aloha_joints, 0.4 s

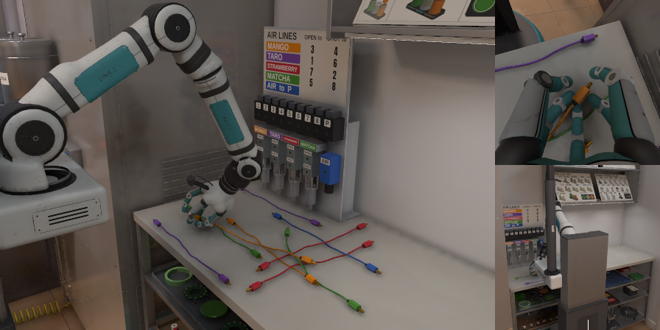R joints 3 51 103 39 59 -47, 483 116 32, -35 55 -76, 93 31 -20, 29, tips 0 -26 147, 41 -12 151, 14 21 145, -10 13 147, -12 -4 147. Torso joints 764. Base. Camera -84 -932 594, 55 77 -32, 81 -58 0
[0.046, 0.898, 1.794, 0.675, 1.028, -0.828, 0.19, 0.000, -0.026, 0.147, 0.041, -0.012, 0.151, 0.014, 0.021, 0.145, -0.010, 0.013, 0.147, -0.012, -0.004, 0.147, 0.764, 0.000, 0.000, 0.000]

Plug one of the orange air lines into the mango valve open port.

[0.048, 0.897, 1.795, 0.673, 1.028, -0.828, 0.16, 0.000, -0.020, 0.147, 0.032, -0.010, 0.149, 0.012, 0.018, 0.145, -0.009, 0.013, 0.147, -0.011, -0.004, 0.147, 0.764, 0.000, 0.000, 0.000]
